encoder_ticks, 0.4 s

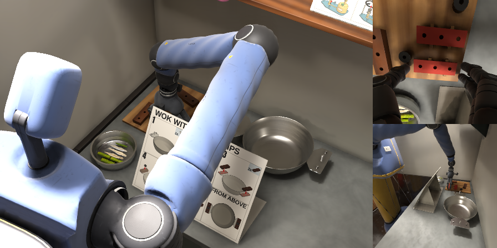R joints 102 5 -126 91 -55 12 -88, 763 85 45, 0 0 -100, -11 -99 0, 119, tips 0 -71 177, 15 70 178, -15 70 178. Torso joints 715. Base. Camera -450 -597 1549, 61 31 -73, 44 -90 -1
3211,2104,612,3079,1425,2179,1048,119,0,-71,177,15,70,178,-15,70,178,715,0,0,2048

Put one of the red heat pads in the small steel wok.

3203,2104,609,3076,1429,2173,1046,120,0,-72,177,15,70,178,-15,70,178,715,0,0,2048
